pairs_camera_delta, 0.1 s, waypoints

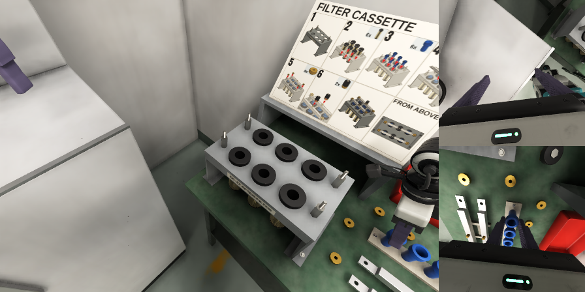R 450 226 501, 23 79 57, 71 -53 46, 37. L -371 -98 303, 0 65 76, 100 4 -4, 128. Base. Head 3 49. Camera 593, 0 -65 -76

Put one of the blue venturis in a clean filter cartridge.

R: position x=+0 y=-20 z=-23 rotation rx=+0.7 ry=-0.7 rz=-0.2 grip=-37 | L: position x=+0 y=+1 z=-1 | base forward=+0 left=+0 turn_left=+0.0 | head pan=+0.2 tilt=+0.1
